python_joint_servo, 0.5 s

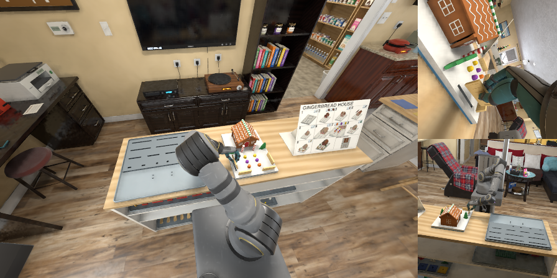R joints -47 47 -37 108 -26 68 110, 388 -59 911, -36 -32 -88, 8 -95 31, 2, tips 13 32 104, 20 46 105, 5 47 105. Torso joints 585. Base. Camera 16 146 1554, 64 -11 -76, -17 -98 0
arm.servo_j([-0.818, 0.813, -0.649, 1.878, -0.449, 1.183, 1.920])
arm.gripper.move(0.002)
arm.move_thumb(0.013, 0.032, 0.104)
arm.move_index(0.020, 0.046, 0.105)
arm.move_middle(0.005, 0.047, 0.105)
torso.move(0.585)
base.move(0.000, 0.000, 0.000)

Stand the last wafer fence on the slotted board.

arm.servo_j([-0.814, 0.863, -0.638, 1.868, -0.442, 1.162, 1.950])
arm.gripper.move(0.000)
arm.move_thumb(0.014, 0.046, 0.099)
arm.move_index(0.018, 0.039, 0.103)
arm.move_middle(0.005, 0.040, 0.102)
